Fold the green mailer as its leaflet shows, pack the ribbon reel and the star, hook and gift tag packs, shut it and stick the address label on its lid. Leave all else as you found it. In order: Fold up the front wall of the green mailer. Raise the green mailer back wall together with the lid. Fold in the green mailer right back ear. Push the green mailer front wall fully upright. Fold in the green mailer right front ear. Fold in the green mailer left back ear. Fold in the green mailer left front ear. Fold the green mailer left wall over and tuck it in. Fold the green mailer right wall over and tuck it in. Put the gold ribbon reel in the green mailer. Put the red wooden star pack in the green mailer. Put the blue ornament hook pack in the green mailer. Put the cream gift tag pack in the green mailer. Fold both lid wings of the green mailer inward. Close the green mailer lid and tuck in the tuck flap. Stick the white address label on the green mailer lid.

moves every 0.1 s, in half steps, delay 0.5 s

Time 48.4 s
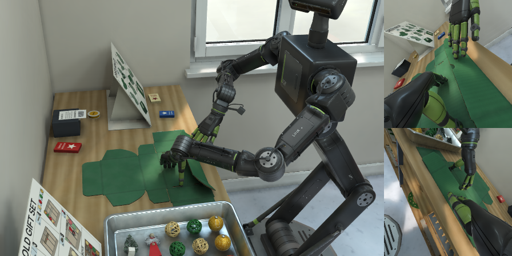C530 R529733623510599509426514434030t556604574i527641600m505656599r483642602l460623585e548688710 L494738580497600502532503405096t516511622i521394624m505392625r487393622l472396602e568686525

Rm495503497 Lm502510502
hold
Rm495501498
Rm495503496
R494506505504500496500
R497504513m495501499
R502500517503498496500m495500500
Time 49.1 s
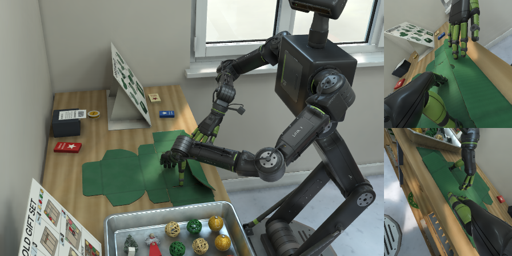C530 R529733622510599509426514434030t556604574i527641600m504655599r483642602l460623585e548688710 L495738580497600502532503405096t515511622i521394624m504393625r487393622l472396602e568686525

R509496522500496500500
R518496522498498501500i500499500m495497502
R524496517498500501500m497497502 Lm501510502
R527498513497502504500m499498502 Lt499495501
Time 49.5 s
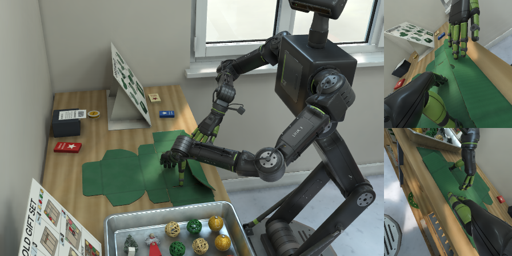C530 R529733623510599509426514434030t556604574i527641600m505656599r483642602l460623585e549688711 L495738580497600502532503405096t515511622i521394624m504393625r487393622l472396602e568686525

R529502512497502504500i500505494m500499500 L510524497
R530504512496502502500m500501500 Lt498495501m501510502
R530504510496500502500m501499501
R531504509497500504500m501499501 Lm501509502
